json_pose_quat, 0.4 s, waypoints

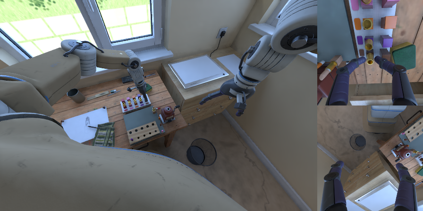R 390 -124 298, 0 0 -100, 0 100 0, 126, tips 0 -74 146, 0 74 147. L 473 288 66, 8 -8 -99, 73 68 0, 20, tips 0 19 146, 0 -18 147. Base. Camera 84 27 675, 50 20 -84, 37 -93 0
{"right": {"position": [0.390, -0.124, 0.298], "rotation": [0.001, 0.000, -1.000, 0.001], "gripper": 0.126, "thumb": [0.000, -0.074, 0.146], "index": [0.000, 0.074, 0.147]}, "left": {"position": [0.473, 0.288, 0.066], "rotation": [0.054, 0.398, 0.916, -0.023], "gripper": 0.020, "thumb": [0.000, 0.019, 0.146], "index": [0.000, -0.018, 0.147]}, "base": [0.000, 0.000, 0.000]}

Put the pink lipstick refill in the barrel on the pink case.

{"left": {"position": [0.469, 0.286, 0.098], "gripper": 0.021, "thumb": [0.000, 0.018, 0.146]}}
